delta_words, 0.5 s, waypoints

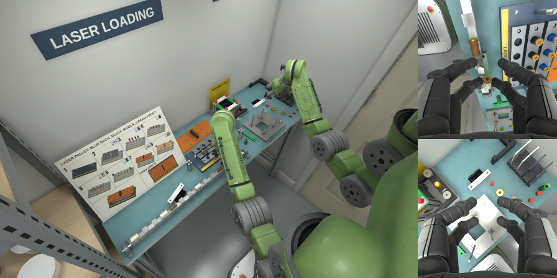R 332 707 855, -1 87 50, 100 -1 2, 30, tips 19 -23 146, 18 23 147, -18 23 147, -18 -23 147. L 63 789 532, 6 99 12, -54 -7 84, 30, tips 18 23 147, 18 -23 147, -18 -14 148, -18 14 148. Base. Camera 874, 0 78 62, 100 0 0

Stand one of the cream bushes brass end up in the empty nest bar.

R right 0 open 1i500500500m500500500r500501500 L left 26 up 14 away 32 tipnear 13 cw 20 tipleft 34 open 1t500500500i500500500m500506498r500494498 B500500500
